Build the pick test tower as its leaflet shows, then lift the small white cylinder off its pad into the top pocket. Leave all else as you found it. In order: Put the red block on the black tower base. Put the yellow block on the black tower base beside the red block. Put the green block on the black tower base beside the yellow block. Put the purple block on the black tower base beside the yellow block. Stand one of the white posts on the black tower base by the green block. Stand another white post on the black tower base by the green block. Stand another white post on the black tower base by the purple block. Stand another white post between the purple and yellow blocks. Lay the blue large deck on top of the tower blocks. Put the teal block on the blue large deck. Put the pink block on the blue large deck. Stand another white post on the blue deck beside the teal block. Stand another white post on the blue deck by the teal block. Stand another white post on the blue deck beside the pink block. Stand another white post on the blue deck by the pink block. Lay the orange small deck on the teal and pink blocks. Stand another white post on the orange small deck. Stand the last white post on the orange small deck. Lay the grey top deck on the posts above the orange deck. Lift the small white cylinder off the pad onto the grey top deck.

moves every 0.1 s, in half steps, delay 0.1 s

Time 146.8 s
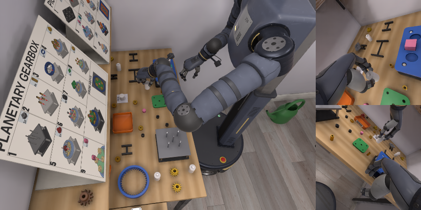C556 R550713442500600500403500475040t515519624i524574625m506574625r490540566l478540559e617684514 L492702430504600499581496442019t515472624i525437625m506438625r490460561l479460555e524639340

L539456604496500492500t502483495r500499497l500500498
L542460609496500492500
L543470615496500492500r500499498l500499498e476496617
L541502611496500492500e489504615
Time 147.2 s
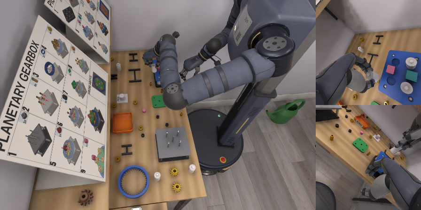C556 R550713442500600500403500475040t515519624i524574625m506574625r490540566l478540559e617684514 L500694450510599497581490442019t515472624i524437625m506438625r490459558l479460553e518639356

L534532595497500495500e504518599
L521548553498500496500r499499499l500499499e512526559
L507546516e510522519
L500530497
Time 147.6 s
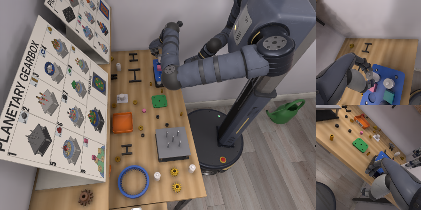C556 R550713442500600500403500475040t515519624i524574625m506574625r490540566l478540559e617684514 L508700469515599493580484443019t515472624i524437625m506438625r490458556l478458551e519643377

Lr500498499
hold
hold
L498500499
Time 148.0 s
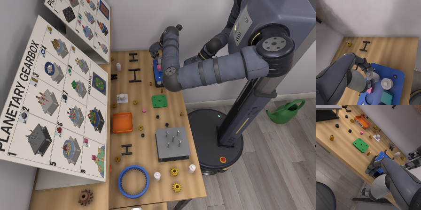C556 R550713442500600500403500475040t515519624i524574625m506574625r490540566l478540559e617684514 L507702469515599494580485442019t515472624i524437625m506438625r490457556l478458551e519644376

L497502495
L497508495
L498512499
L496508502503500503500
